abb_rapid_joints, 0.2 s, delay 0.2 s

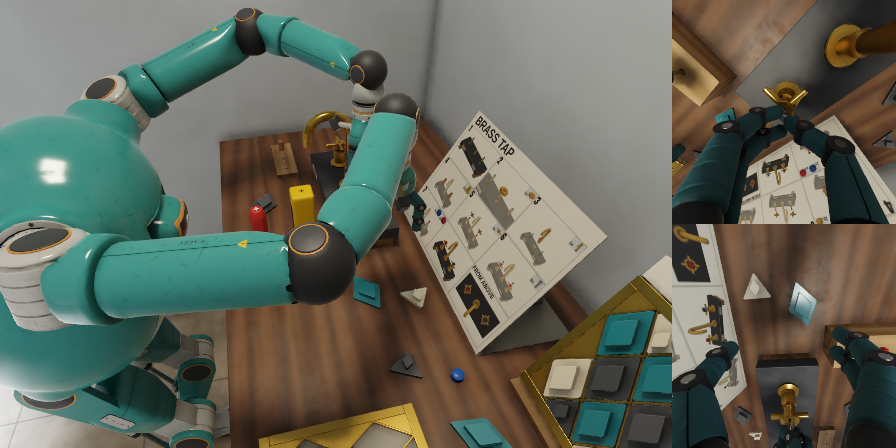R joints 110 44 -67 79 94 -98 -121, 557 -79 151, 0 0 -100, -100 -1 0, 104, tips 0 -61 146, 12 60 147, -12 60 147. L joints 124 50 -92 80 -66 82 99, 558 88 156, -3 -7 -100, 70 71 -7, 0, tips 0 8 145, 12 -9 147, -12 -3 145. Torso joints 421. Base. Camera 342 -656 692, 15 74 -65, 98 -21 -2
T_ROB_R: MoveAbsJ [110.1,44.3,-67.5,79.5,94.0,-98.2,-120.7], vmax, fine, tool0;
T_ROB_R: g_MoveTo 103.6;
T_ROB_R: Set_thumb [0.0,-60.6,145.9];
T_ROB_R: Set_index [11.5,60.2,146.6];
T_ROB_R: Set_middle [-11.5,60.0,146.9];
T_ROB_L: MoveAbsJ [124.2,49.8,-92.3,79.7,-66.3,81.7,98.8], vmax, fine, tool0;
T_ROB_L: g_MoveTo 0.0;
T_ROB_L: Set_thumb [0.0,8.2,145.5];
T_ROB_L: Set_index [11.5,-9.1,146.9];
T_ROB_L: Set_middle [-11.5,-3.4,144.8];
Set_torso [421.2];
Set_base [0.0,0.0,0.0];

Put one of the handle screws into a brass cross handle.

T_ROB_R: Set_thumb [0.0,-60.8,145.9];
T_ROB_R: Set_index [11.5,59.8,146.2];
T_ROB_R: Set_middle [-11.5,60.2,146.1];
T_ROB_L: MoveAbsJ [124.1,49.9,-92.3,79.8,-66.4,81.6,98.7], vmax, fine, tool0;
T_ROB_L: Set_thumb [0.0,2.2,142.9];
T_ROB_L: Set_index [11.5,1.3,142.4];
T_ROB_L: Set_middle [-11.5,-3.3,144.6];
Set_base [0.0,-0.1,0.0];
